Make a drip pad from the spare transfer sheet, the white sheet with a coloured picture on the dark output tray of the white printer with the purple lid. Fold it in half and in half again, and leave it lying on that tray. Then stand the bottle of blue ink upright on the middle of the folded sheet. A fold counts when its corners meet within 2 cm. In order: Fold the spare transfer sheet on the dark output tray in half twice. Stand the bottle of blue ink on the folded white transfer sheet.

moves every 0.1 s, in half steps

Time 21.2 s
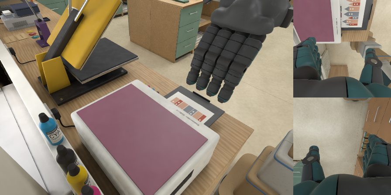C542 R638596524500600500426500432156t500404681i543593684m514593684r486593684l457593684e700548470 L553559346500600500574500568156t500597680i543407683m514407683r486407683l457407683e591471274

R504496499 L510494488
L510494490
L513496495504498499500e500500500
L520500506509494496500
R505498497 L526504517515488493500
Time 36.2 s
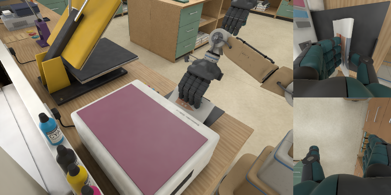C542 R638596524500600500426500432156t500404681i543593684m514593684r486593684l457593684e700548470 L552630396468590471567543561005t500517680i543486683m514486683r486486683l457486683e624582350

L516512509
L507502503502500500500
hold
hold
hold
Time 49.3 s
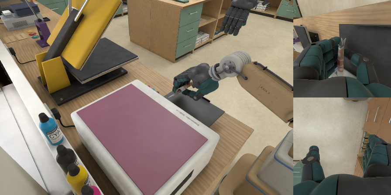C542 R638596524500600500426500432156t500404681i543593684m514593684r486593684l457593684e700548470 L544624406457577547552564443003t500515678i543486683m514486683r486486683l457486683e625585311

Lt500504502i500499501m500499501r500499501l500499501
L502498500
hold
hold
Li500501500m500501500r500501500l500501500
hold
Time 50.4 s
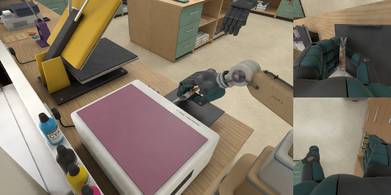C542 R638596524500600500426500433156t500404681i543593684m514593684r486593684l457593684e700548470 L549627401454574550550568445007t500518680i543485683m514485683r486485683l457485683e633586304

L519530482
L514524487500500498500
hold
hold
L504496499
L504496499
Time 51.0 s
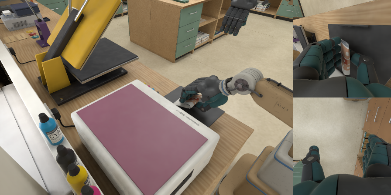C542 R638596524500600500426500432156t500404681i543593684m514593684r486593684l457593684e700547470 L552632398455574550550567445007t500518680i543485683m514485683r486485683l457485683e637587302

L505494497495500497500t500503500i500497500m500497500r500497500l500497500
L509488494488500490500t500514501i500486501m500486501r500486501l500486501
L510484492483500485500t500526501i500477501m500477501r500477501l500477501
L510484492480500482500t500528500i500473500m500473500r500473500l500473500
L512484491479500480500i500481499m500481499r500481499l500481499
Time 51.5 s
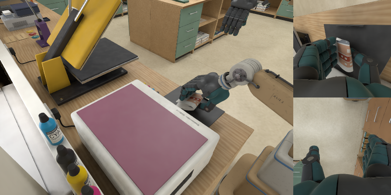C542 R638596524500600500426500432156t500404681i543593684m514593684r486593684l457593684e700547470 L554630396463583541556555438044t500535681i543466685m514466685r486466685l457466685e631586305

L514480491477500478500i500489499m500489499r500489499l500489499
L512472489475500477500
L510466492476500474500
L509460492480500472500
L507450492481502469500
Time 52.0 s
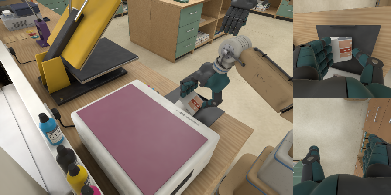C542 R638596524500600500426500432156t500404681i543593684m514593684r486593684l457593684e700548470 L557624393483596522565528430067t500548680i543455684m514455684r486455684l457455684e616581314

L508442490488502472500
L513440483495502477500
L515452483501502484500
hold
L505492497
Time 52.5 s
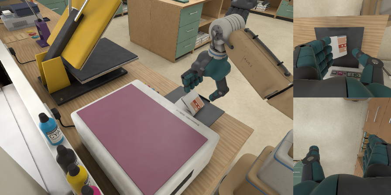C542 R638596524500600500426500432156t500404681i543593684m514593684r486593684l457593684e700548470 L559612390500598518568513427068t500548680i543455684m514455684r486455684l457455684e603573313

hold
hold
hold
hold
hold
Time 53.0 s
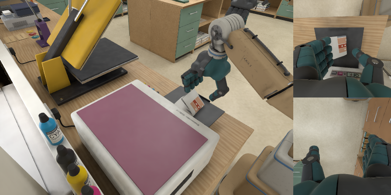C542 R638596524500600500426500432156t500404681i543593684m514593684r486593684l457593684e700548470 L559612390501598518568512427068t500548680i543455684m514455684r486455684l457455684e603573313

L527512476494492511500
L550530455490486519500
L552548456486488509500
L536560470481494496500
L519566484481498486500
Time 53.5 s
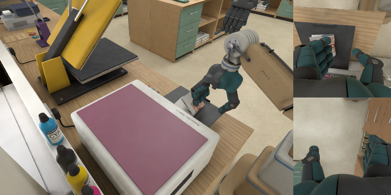C542 R639596524500600500426500433156t500404681i543593684m514593684r486593684l457593684e700548470 L569624381495600505573507432068t500548680i543455684m514455684r486455684l457455684e617581312

L507562494482500483500
L500548500488500490500
L500534502495500495500
L500528502
L500526502
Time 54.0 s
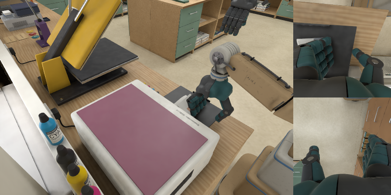C542 R638596524500600500426500432156t500404681i543593684m514593684r486593684l457593684e700548470 L568636382502600498573497432067t500548680i543456683m514456683r486456683l457456683e618583319

L502518500
L503512497
L502490498500500500500i500498501m500498501r500498501l500498501
L502464498502500502500i500497501m500497501r500497501l500497501
L502442498505500503500m500498500r500499500l500499500
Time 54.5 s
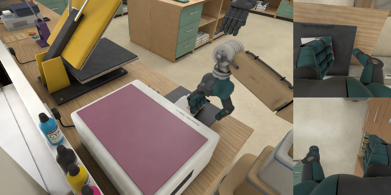C542 R638596524501600500426500432156t500404681i543593684m514593684r486593684l457593684e699547470 L567632382499600501573501432068t500548680i543454684m514454684r486454684l457454684e619583317

L505438497505500505500i500499500m500500499
L507460496i500501500m500501500
L504484499
hold
hold
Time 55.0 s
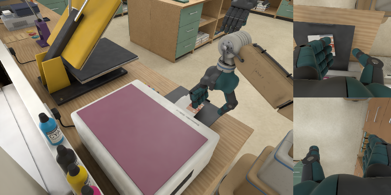C542 R638596524500600500426500433156t500404681i543593684m514593684r486593684l457593684e700548470 L568625381498600503573503432068t500548680i543455684m514455684r486455684l457455684e616581315

hold
hold
L475466518506480511500t500506500i500494500m500494500r500494500l500494500
L446436536515462521500t500508500i500492500m500492500r500492500l500492500
L435426539519456522500
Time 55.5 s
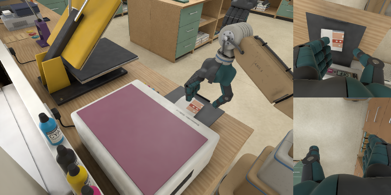C542 R638596524500600500426500432156t500404681i543593684m514593684r486593684l457593684e700548470 L559617387487599508583515447077t500553680i543449684m514449684r486449684l457449684e613580316

L435432530519456521500
L435434522521458520500
L434434516523458522500
L432438506523456520500
L427442501523456520500
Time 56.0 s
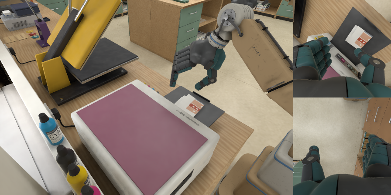C542 R638596524500600500426500432156t500404681i543593684m514593684r486593684l457593684e700548470 L539600392464592517592538491083t500556680i543447684m514447684r486447684l457447684e603573315

L423448496525458519500
L422454490525458519500
L421456482527458519500
L417458475527458519500
L411458466527458519500
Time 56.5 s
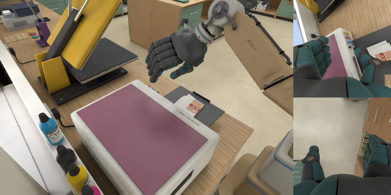C542 R638596524500600500426500432156t500404681i543593684m514593684r486593684l457593684e700548470 L517589388444581518581548534083t500556680i543447684m514447684r486447684l457447684e595565310

L409458458527458519500
L408460452527460519500
L409462446527460521500
L411462439527460521500
L412462435527462519500
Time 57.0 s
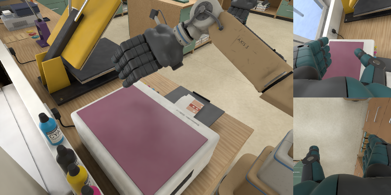C542 R638596524500600500426500432156t500404681i543593684m514593684r486593684l457593684e700548470 L488577373425565511548544576083t500556680i543447684m514447684r486447684l457447684e589556303

L415460430527464519500
L419460427527464521500
L420462423527466521500
L421462419529466520500
L424460414531466520500
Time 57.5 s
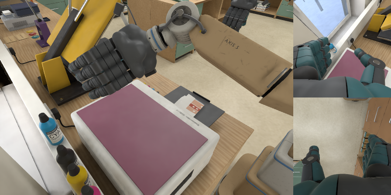C542 R638596524500600500426500432156t500404681i543593684m514593684r486593684l457593684e700548470 L464567353413549500513524596083t500556680i543447684m514447684r486447684l457447684e584548298

L428458411531466520500
L436458410531466522500
L445462418531468520500
L471476449519480512500
L496488480
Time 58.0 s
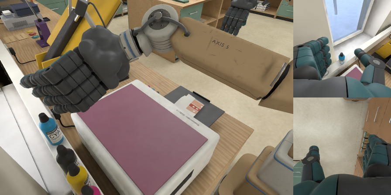C542 R638596524500600500426500432156t500404681i543593684m514593684r486593684l457593684e700548470 L449559334408538489487499599083t500556680i543447684m514447684r486447684l457447684e581541297

L507496496498498502500
hold
hold
hold
hold
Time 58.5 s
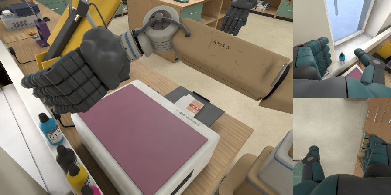C542 R638596524500600500426500432156t500404681i543593684m514593684r486593684l457593684e700548470 L449559334408538488487500599083t500556680i543447684m514447684r486447684l457447684e581541297

R504500499e488494503 L503502497e494512520
R504510499e488504503 L503512497e494520520
R506524499e488514503 L505524497e496532519
R504534499e488524501 L506532499e496540519
R503546497e490532500 L506544499e496548519
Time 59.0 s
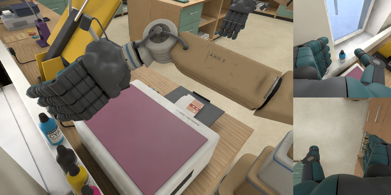C542 R638603524500600500426500432156t500404681i543593684m514593684r486593684l457593684e700553470 L449567334408538488487500599083t500556680i543447684m514447684r486447684l457447684e581547297

R503548497e490532500 L504546499e496550521
R504544499e490530500 L504542499e496548521
R506538499e490528502 L504536499e496544519
R506536499e490528502 L505532497e496542517
R504536499e488528503 L505532497e496542517
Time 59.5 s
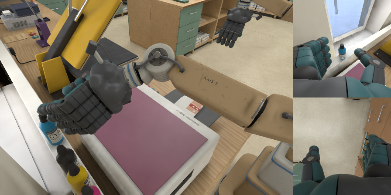C542 R638616524500600500426500432156t500404681i543593684m514593684r486593684l457593684e700565470 L449579334408538488487500599083t500556680i543447684m514447684r486447684l457447684e581559298

R504538499e488528503 L506536499e496544517
R503534497e488528503 L504534499e494544520
R503536497e490530502 L504534499e494544520
R504538499e490530502 L504534499e496544517
R504536499e488528503 L504532499e496544517
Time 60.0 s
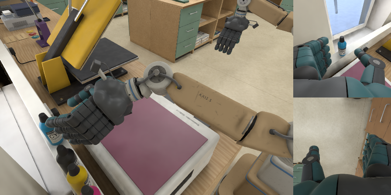C542 R638627524500600500426500432156t500404681i543593684m514593684r486593684l457593684e700577470 L449591334408538488487500599083t500556680i543447684m514447684r486447684l457447684e581571298

R504524499e489526504 L504522499e493538514
R504510499e489512504 L506510499e493524514
hold
hold
hold
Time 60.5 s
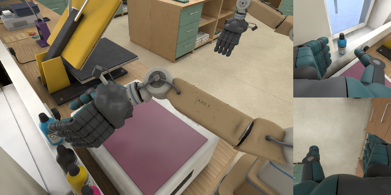C542 R638629524500600500426500432156t500404681i543593684m514593684r486593684l457593684e700582471 L449593334408538488487500599083t500556680i543447684m514447684r486447684l457447684e581575297

hold
hold
L475506497
L450516494
L444520496
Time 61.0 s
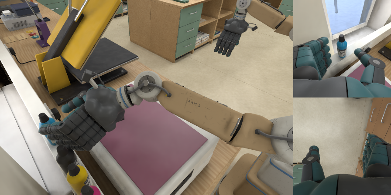C542 R638630524500600500426500432156t500404681i543593684m514593684r486593684l457593684e700582471 L441596333408538488487500599083t500556680i543447684m514447684r486447684l457447684e579575304

L450518496
L460514494
L470510494
L489502494
hold
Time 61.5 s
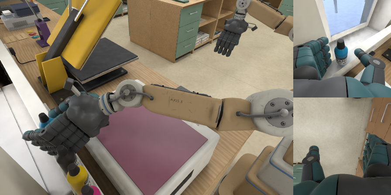C542 R638630524500600500426500432156t500404681i543593684m514593684r486593684l457593684e700582470 L431601332408538488487500599083t500556680i543447684m514447684r486447684l457447684e573570318

hold
hold
hold
hold
L508492498
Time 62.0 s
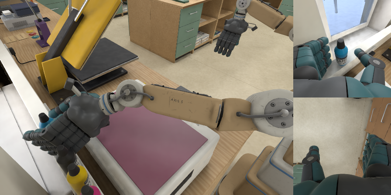C542 R638630524500600500426500433156t500404681i543593684m514593684r486593684l457593684e700582471 L431601332408538488487500599083t500556680i543447684m514447684r486447684l457447684e573570318

L510490498
hold
hold
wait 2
Lt500495500i500505500m500505500r500505500l500505500
hold
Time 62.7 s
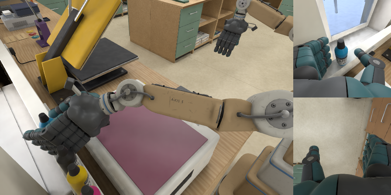C542 R638630524500600500426500432156t500404681i543593684m514593684r486593684l457593684e700582471 L431600332408538488487500599080t500555680i543449684m514449684r486449684l457449684e573570318

Lt500495500i500505500m500505500r500505500l500505500
Lt500495500i500505500m500505500r500505500l500505500
Lt500495500i500505500m500505500r500505500l500505500
Lt500495500i500505500m500505500r500505500l500505500
Lt500495500i500505500m500505500r500505500l500505500
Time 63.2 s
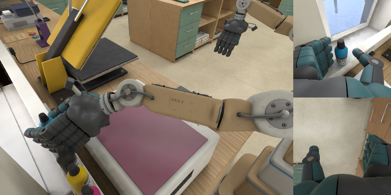C542 R638630524500600500426500432156t500404681i543593684m514593684r486593684l457593684e700582471 L431600332408538488487500599067t500549680i543456684m514456684r486456684l457456684e573570318

Lt500495500i500505500m500505500r500505500l500505500
Lt500495500i500505500m500505500r500505500l500505500
Lt500495500i500505500m500505500r500505500l500505500
Lt500495500i500505500m500505500r500505500l500505500
Lt500495500i500505500m500505500r500505500l500505500
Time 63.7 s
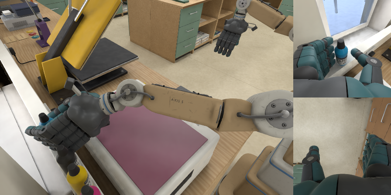C542 R638630524500600500426500432156t500404681i543593684m514593684r486593684l457593684e700582470 L431600332408538488487500599055t500543680i543463684m514463684r486463684l457463684e573570318

Lt500495500i500505500m500505500r500505500l500505500
Lt500495500i500506500m500506500r500506500l500506500
Lt500495500i500506500m500506500r500506500l500506500
Lt500495500i500505500m500505500r500501500l500505500
Lt500495500i500505500m500505500l500505500
Lt500495500i500505500m500505500l500505500
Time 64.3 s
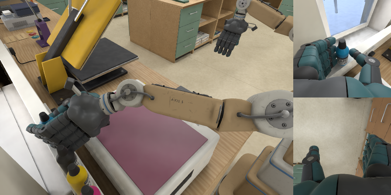C542 R638630524500600500426500432156t500404681i543593684m514593684r486593684l457593684e700582471 L431600332408538488487500599040t500536681i543470684m514470684r486470684l457470684e573570318

Lt500495500i500505500m500505500l500505500
Lt500499500i500506500m500506500l500506500
Ll500501500
Li500506500m500506500
Li500506500m500506500
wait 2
L510470500i500507499m500507499
L515448501
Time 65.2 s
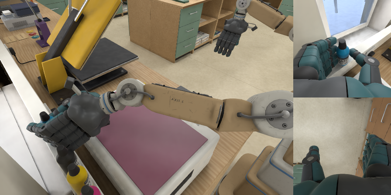C542 R638630524500600500426500432156t500404681i543593684m514593684r486593684l457593684e700582471 L431599332408538488487500599037t500536681i543473684m514473684r486473684l457473684e574570317

L520436498
L524436499t500495498i500503499m500503499r500503499l500503499
L529432500t500487496i500506498m500506498r500506498l500506498
L531436502t500480493i500509497m500509497r500509497l500509497
L520460500t500497501i500504501m500504501r500504501l500504501
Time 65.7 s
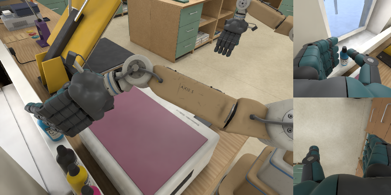C542 R638630524500600500426500433156t500404681i543593684m514593684r486593684l457593684e700582471 L437582333408538488487500599022t500527678i543479682m514479682r486479682l457479682e574568307

Lt500500502i500502501m500502501r500502501l500502501
L503496497t500502504i500501502m500501502r500501502l500501502
Lt500499502i500504501m500504501r500504501l500504501
Lt500497501i500504500m500504500r500504500l500504500
Lt500496500i500505500m500505500r500505500l500505500
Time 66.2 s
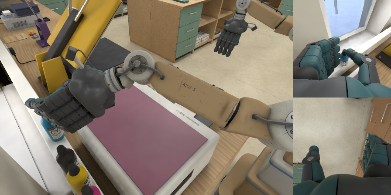C542 R638630524500600500426500432156t500404681i543593684m514593684r486593684l457593684e700582471 L438581333408538488487500599016t500525680i543483684m514483684r486483684l457483684e574567306

Lt500495500i500506500m500506500r500506500l500506500
L506494499t500495500
Lt500495500i500505500m500505500r500505500l500505500
Lt500495500i500505500m500505500r500505500l500505500
Lt500495500
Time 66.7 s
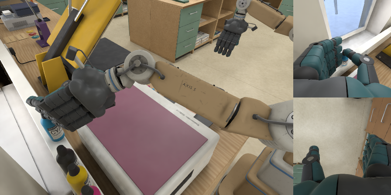C542 R638630524500600500426500432156t500404681i543593684m514593684r486593684l457593684e700582471 L438581333408538488487500599003t500519680i543490684m514490684r486490684l457490684e574567306

L506496499t500501500i500494500m500494500r500494500l500494500
L508502500t500507500i500487500m500487500r500487500l500487500
L513512501t500513500i500482500m500482500r500482500l500482500
L515520503t500517500i500481500m500481500r500481500l500481500
L517524502t500520500i500483500m500483500r500483500l500483500
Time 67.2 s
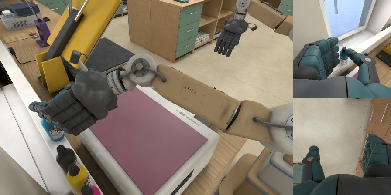C542 R638630524500600500426500432156t500404681i543593684m514593684r486593684l457593684e700582471 L439584334408538488487500599025t500526680i543475684m514475684r486475684l457475684e575569306

L517524504t500521500i500481500m500481500r500481500l500481500
L515526503t500521500i500480500m500480500r500480500l500480500
L500528502t500518500i500484500m500484500r500484500l500484500
L484528499
L475526499
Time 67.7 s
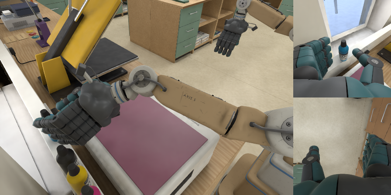C542 R638630524500600500426500432156t500404681i543593684m514593684r486593684l457593684e700582471 L439593335408538488487500599074t500551681i543451684m514451684r486451684l457451684e576573309

L475522499
L477516499
L481510496502500502500
L482506494508500507500
L484504493511500512500
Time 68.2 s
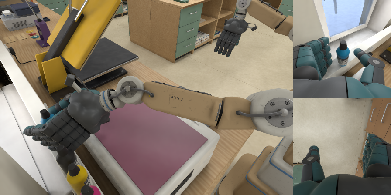C542 R638630524500600500426500432156t500404681i543593684m514593684r486593684l457593684e700582470 L430599334407536489487497599079t500554681i543449684m514449684r486449684l457449684e573569320

L495500497508500509500
hold
L510490498
hold
hold
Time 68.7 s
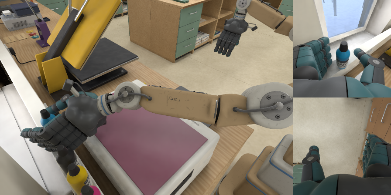C542 R638630524500600500426500432156t500404681i543593684m514593684r486593684l457593684e700582470 L428600334406533490487494599079t500554681i543449684m514449684r486449684l457449684e572568322

hold
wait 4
L511492496t500495500i500505500m500505500r500505500l500505500
hold
hold
L512492497t500495500i500505500m500505500r500505500l500505500
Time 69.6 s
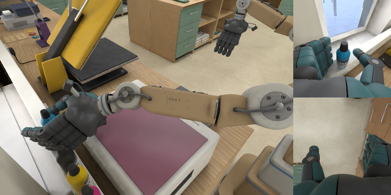C542 R638630524500600500426500432156t500404681i543593684m514593684r486593684l457593684e700582470 L428600334406533490487493599071t500551681i543454684m514454684r486454684l457454684e572568322

Lt500495500i500505500m500505500r500505500l500505500
Lt500495500i500506500m500506500r500506500l500506500
Lt500495500i500506500m500506500r500506500l500506500
Lt500495499i500506499m500506499r500506499l500506499
Lt500495499i500506499m500506499r500506499l500506499
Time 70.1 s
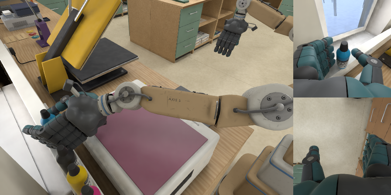C542 R638630524500600500426500432156t500404681i543593684m514593684r486593684l457593684e700582470 L428600334406533490487494599057t500545680i543462684m514462684r486462684l457462684e573569322

Lt500495500i500506500m500506500r500506500l500506500
Lt500495500i500505500m500505500r500505500l500505500
Lt500495500i500505500m500505500r500505500l500505500
Lt500495500i500505500m500505500r500505500l500505500
Lt500495500i500505500m500505500r500505500l500505500
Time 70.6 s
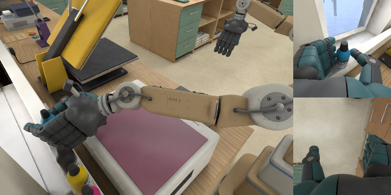C542 R638630524500600500426500432156t500404681i543593684m514593684r486593684l457593684e700582470 L428600334406533490487494599044t500539680i543469684m514469684r486469684l457469684e573569322

Lt500495500i500505500m500505500r500505500l500505500
Lt500495500i500505500m500505500r500505500l500499500
Lt500495500i500505500m500505500r500505500
Lt500501500i500505500m500505500r500505500
Lt500501500i500505500m500505500r500505500
